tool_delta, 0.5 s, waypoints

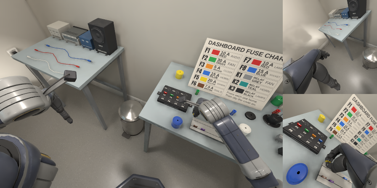R 273 559 331, 1 100 1, 46 -1 89, 1, tips 15 38 124, 24 52 126, 6 55 125, -10 40 63, -21 39 57. L -285 392 247, 7 100 7, 71 0 -71, 96, tips 15 12 123, 21 -106 124, 4 -106 125, -13 -107 122, -28 -104 102. Base. Camera 625, 0 77 63, 100 0 0

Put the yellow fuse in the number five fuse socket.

R610532493500500500499t501510497i498494498m500495498r500500495l500500497 L500499500
